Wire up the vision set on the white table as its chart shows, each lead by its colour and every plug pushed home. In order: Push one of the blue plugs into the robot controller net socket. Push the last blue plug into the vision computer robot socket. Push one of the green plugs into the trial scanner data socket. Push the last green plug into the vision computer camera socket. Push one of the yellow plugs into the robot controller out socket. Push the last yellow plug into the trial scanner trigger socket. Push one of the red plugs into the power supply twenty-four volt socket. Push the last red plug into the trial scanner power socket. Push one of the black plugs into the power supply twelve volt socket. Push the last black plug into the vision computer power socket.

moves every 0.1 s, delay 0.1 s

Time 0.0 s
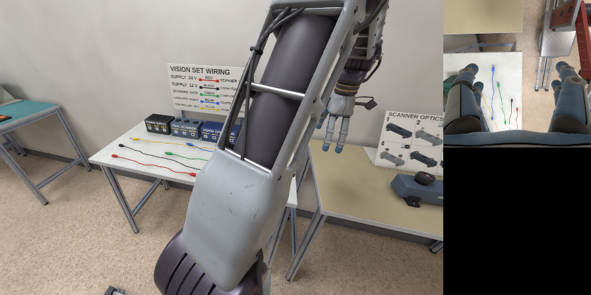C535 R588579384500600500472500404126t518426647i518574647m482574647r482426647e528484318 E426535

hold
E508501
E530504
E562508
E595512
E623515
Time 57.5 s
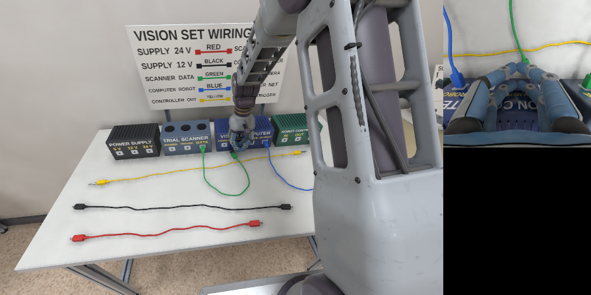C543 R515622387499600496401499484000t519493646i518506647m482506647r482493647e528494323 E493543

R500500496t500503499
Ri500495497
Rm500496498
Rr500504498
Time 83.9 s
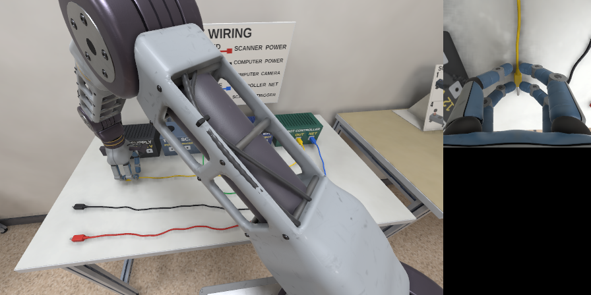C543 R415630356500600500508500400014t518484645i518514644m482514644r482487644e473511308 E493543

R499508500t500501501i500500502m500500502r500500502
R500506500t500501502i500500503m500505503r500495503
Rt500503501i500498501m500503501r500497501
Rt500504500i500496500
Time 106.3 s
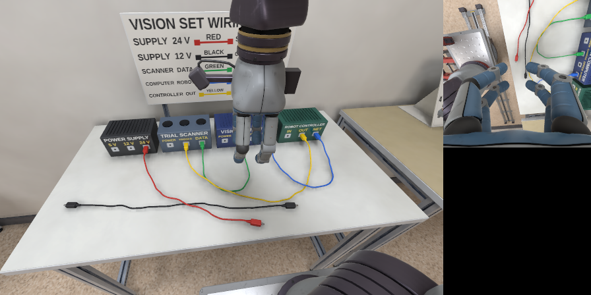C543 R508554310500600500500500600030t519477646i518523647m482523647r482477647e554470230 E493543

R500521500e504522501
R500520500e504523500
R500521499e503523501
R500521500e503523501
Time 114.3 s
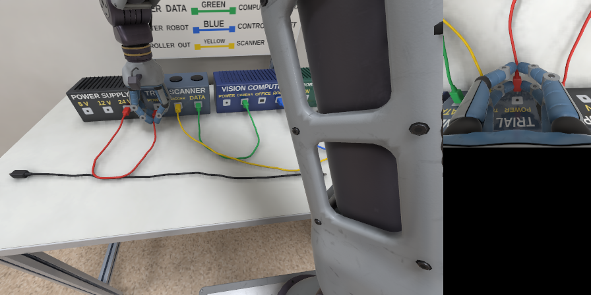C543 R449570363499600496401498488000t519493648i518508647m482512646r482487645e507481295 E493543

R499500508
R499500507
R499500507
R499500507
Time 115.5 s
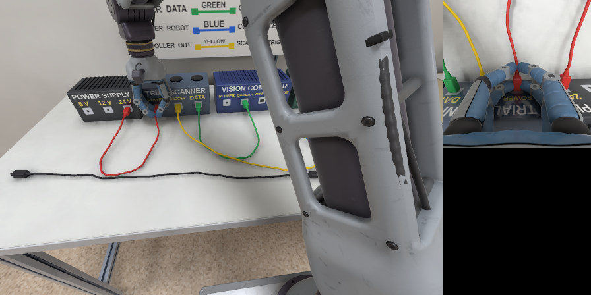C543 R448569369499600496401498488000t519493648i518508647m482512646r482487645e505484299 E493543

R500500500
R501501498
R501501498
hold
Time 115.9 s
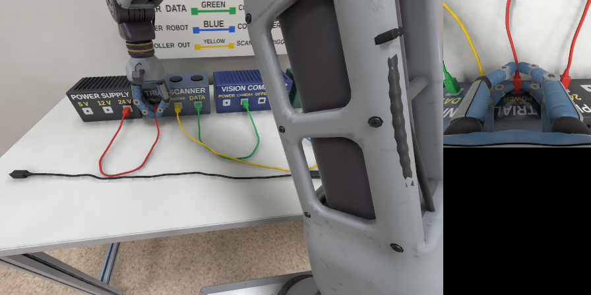C543 R448569368498600497401498488000t519493648i518508647m482512646r482487645e505483298 E493543

hold
R500500500t499531480i500459470m500462475r500538476
Rt499514490i500478486m500479489r500521489
R500500500t499492497i500505497m500502499r500499499
Rt499485499i500515499m500510501r500490501
Rt500484500i500517500m500512501r500489501
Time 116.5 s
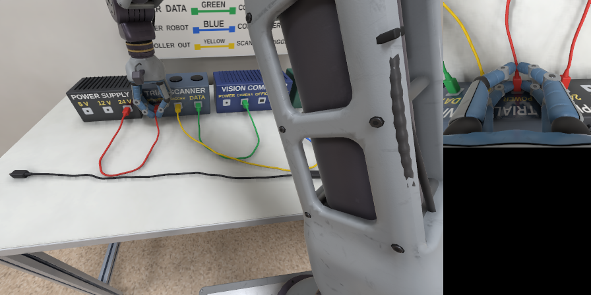C543 R448569368498600497401498488002t519491646i518508646m482513645r482486645e505483298 E493543

R500498500i500514502m500511502r500489502
R499489496t500497501i500505501m500504501r500496501
R497480491
R487475483500497500500i500499500r500502500
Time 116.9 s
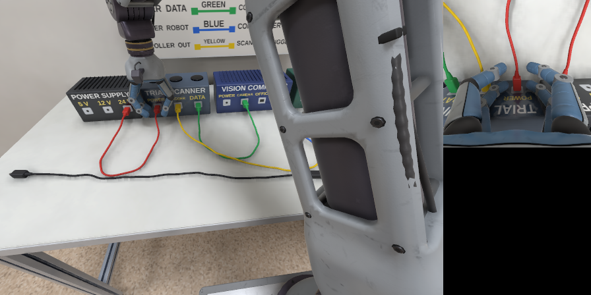C543 R448568367498600496401498488033t519475646i518524646m482525647r482475647e506483297 E493543

R476477475500493500500t500501500m500499500
R466482470500483500500
R460489469500474500500
R457495469501469500500
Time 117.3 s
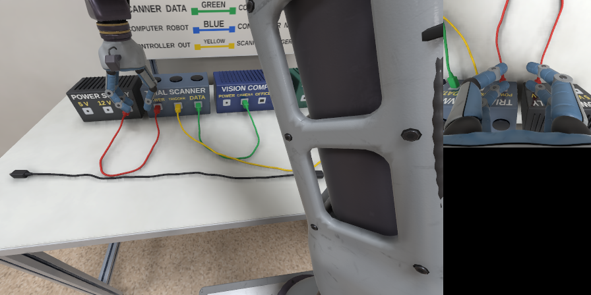C543 R439558358499600497403498476031t518477647i518523646m482523647r482477647e504481292 E493543

R457498469501467500500
R458501469501467500500
R458503469500468501500
R459504468500468501500
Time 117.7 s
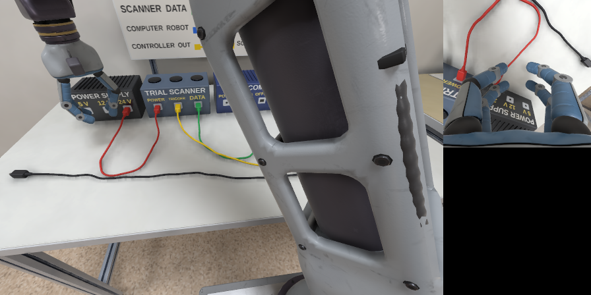C543 R421557345501600498425499434031t518477647i518523646m482523647r482477647e494484289 E493543

R460507468501468501500
R460508467501467501500
R461509468500468501500
R463510469500472501500
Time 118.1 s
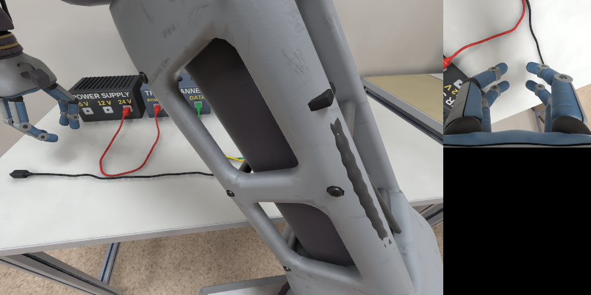C543 R403559331500600499465500406031t518477647i518523646m482523647r482477647e484488285 E493543

R466509472500478501500
R473507478500486501500
R481505484500493501500
R490502491
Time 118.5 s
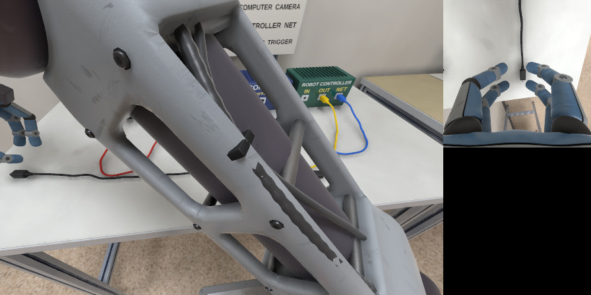C543 R388563319500600500499500400031t518477647i518523646m482523647r482477647e474495281 E493543

R496501497
hold
hold
R501509500t500502500i500499500m500497500r500502500
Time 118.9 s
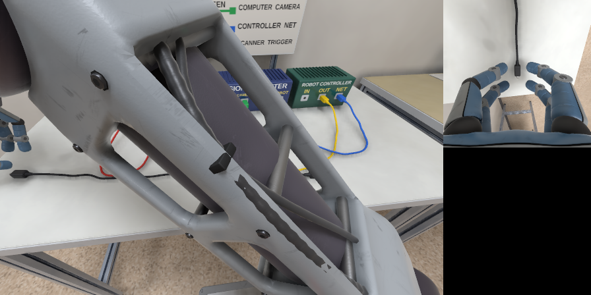C543 R386564317499600500500500400031t518477647i518523646m482523647r482477647e473496281 E493543

R502519500
R502526500t500508497i500490497m500489496r500511496
R502526500t500502500i500499500m500498500r500501500
R501522500500500499500t500502500i500498500m500497500r500502500
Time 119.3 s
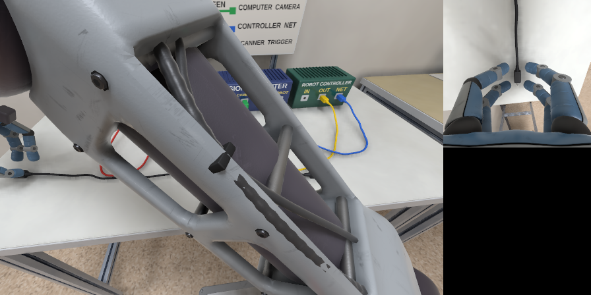C543 R387573317500600500499500400020t518483645i518518645m482516645r482484645e473496281 E493543

R500515500t500507498i500491497m500490497r500509497
R500509500t500500501i500501501m500500501r500499501
R500504500t500502501i500499501m500499501r500501501
Rt500501502i500500503m500503502r500496502
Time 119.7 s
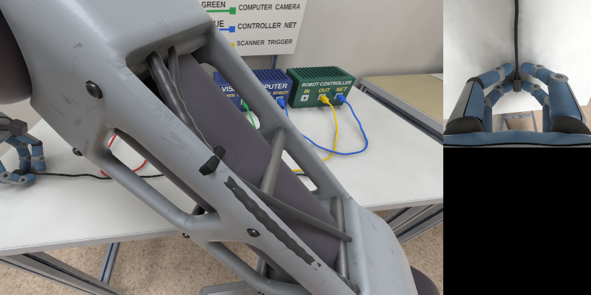C543 R387577317500600500499500400015t518485646i518516645m482515646r482484645e472497282 E493543

R500501500t500504501i500497501
Rt500505500i500495500
Rt500506500i500494500m500501500r500499500
Rt500506500i500494500
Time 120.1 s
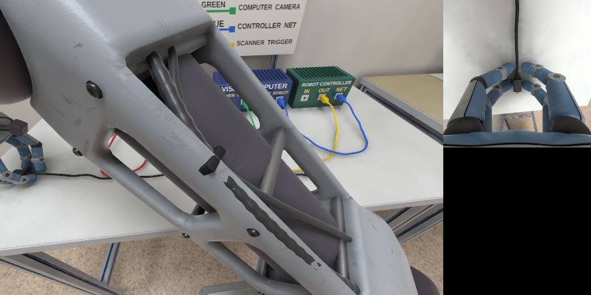C543 R387578317500600500499500400010t518488647i518514647m482516647r482482647e472497282 E493543

Rt500506500i500495500
Rt500506500i500494500
Rt500506499i500494499
Rt500507499i500493499
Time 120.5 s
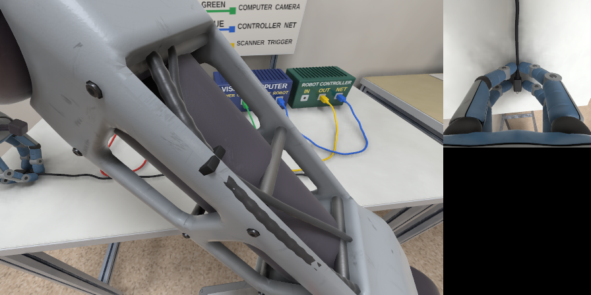C543 R387577317500600500499500400002t518493648i518510648m482517647r482482647e472497282 E493543

Rt500511495i500486494m500488496r500511497
R500501499t500523487i500469482m500471486r500529487
R500493500t500534477i500455466m500458473r500541474
R501482501500502501500t500535475i500453463m500458471r500541472
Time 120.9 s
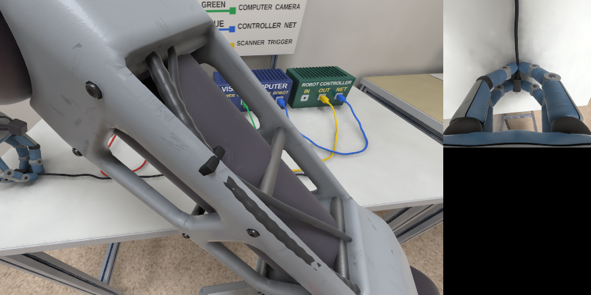C543 R387577317501600500500500400000t518494648i518510648m482513646r482486645e472497281 E493543

R505473505500508501500m500459471
R510471510500516500500i500455465
R514476515500523499500i500458467
R517483518500528499500
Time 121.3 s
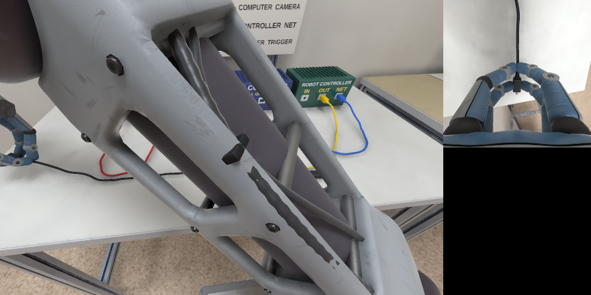C543 R390566320500600500483500401000t518494648i518505646m482512645r482487645e475494282 E493543

R519492520500530499500
R520495521500530499500
R520498522500530500500
R521499522500530500500
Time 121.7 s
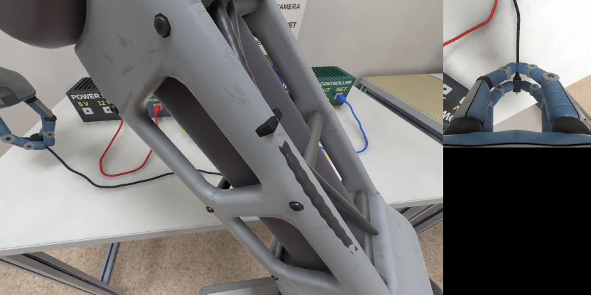C543 R398562328501600500443500418000t518494648i518505646m482512645r482487645e480492284 E493543

R521500522499530499500
R520501522499529499500
R519502523500529500500
R518504523500529500500
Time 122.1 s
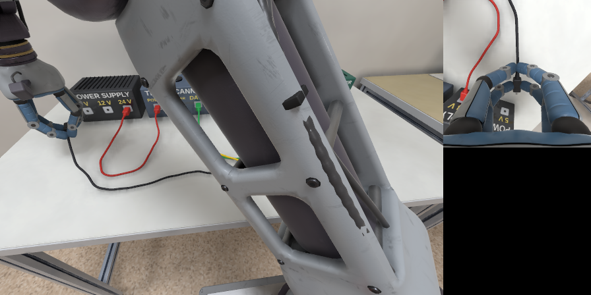C543 R407563338501600498413500451000t518494648i518505646m482512645r482487645e485490288 E493543

R516509524500527499500
R512513524500522499500
R506514520500513500500
R502513515500505500500
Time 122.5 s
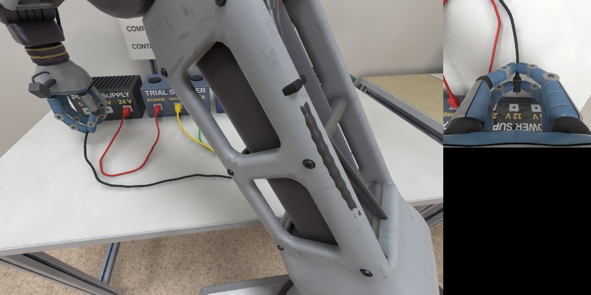C543 R413568349500600498401500486000t518493648i518505646m482512645r482487645e487491294 E493543

R500508508
hold
hold
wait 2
R500499506500499500500
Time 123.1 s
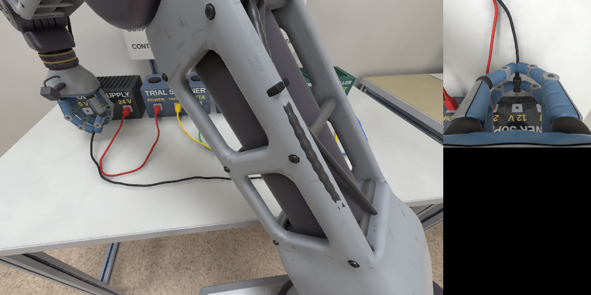C543 R413570351500600498401500487000t518493648i518505646m482512645r482487645e486492295 E493543

R499499513499498500500
R499500517498498500500
R498500517498498500500
R498500514
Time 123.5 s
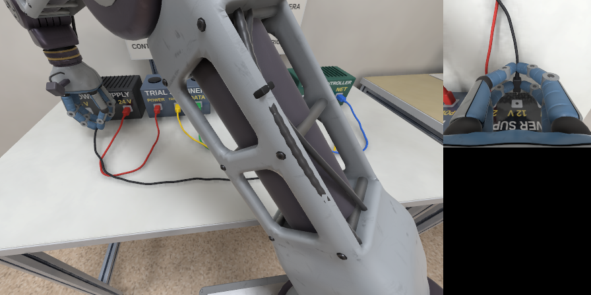C543 R412569356500600496401500484000t518493648i518505646m482512645r482487645e484496300 E493543

R499500511
R499500508
R499500507
R499500506
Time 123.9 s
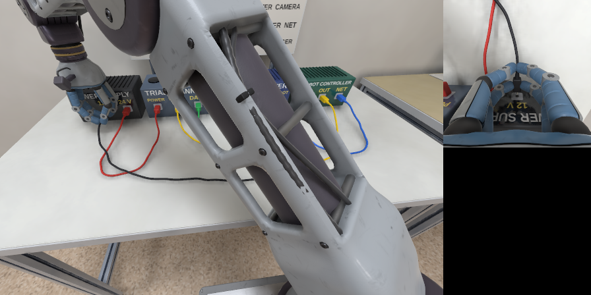C543 R412569360500600495401500484000t518493648i518505646m482512645r482487645e483498302 E493543

R499500507499500500500
R499500507
R499500508
R499499510
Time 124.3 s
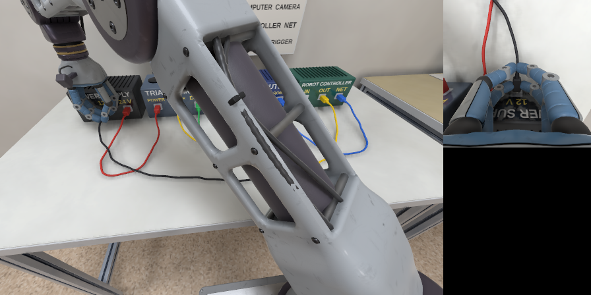C543 R412569362501600494401500484000t518493648i518505645m482512645r482486645e482500304 E493543

R500500511
R500501508
hold
R500500504
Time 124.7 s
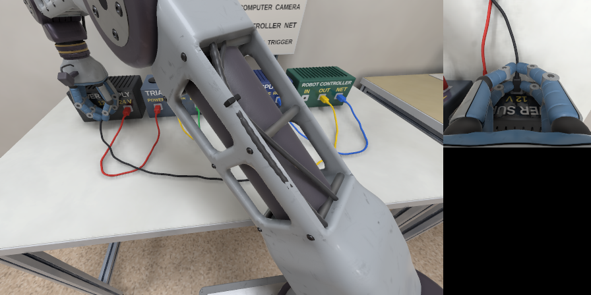C543 R411569364501600494401500484000t518493649i518505645m482512645r482486645e481502306 E493543

R500500501
R501500499
R501500497
hold
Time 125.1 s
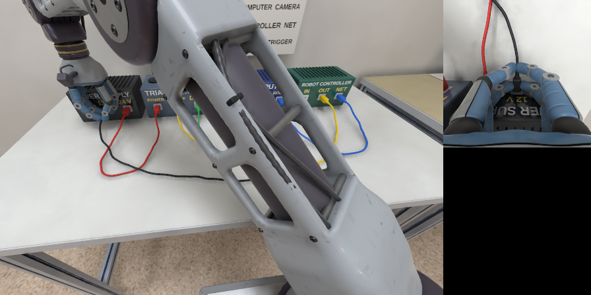C543 R411569363500600495401499484000t518493649i518505645m482512645r482487645e482501305 E493543

hold
R501500499i500459468m500460472r500540473
R501500500t501525483i500470480m500470482r500530483
Rt501503494i500495495m500492495r500509496
R500499500t501487498i500515501m500509501r500493501
Rt501485499i500519502m500512502r500490502
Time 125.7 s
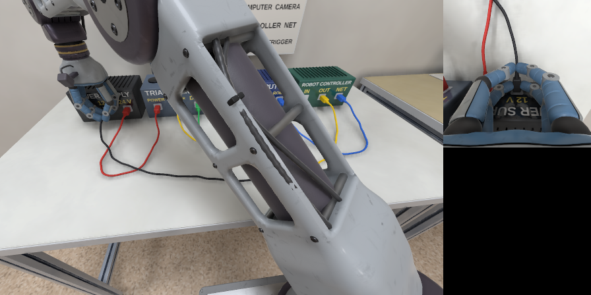C543 R412569363500600495401499484000t518491648i518505645m482512645r482486645e482501304 E493543

R500498499t500484501i500521503m500513502r500490502
R502490496t500494500i500510501m500507501r500494501
R506481492i500503500m500502500r500498500
R516476488500501500500i500499500m500499500
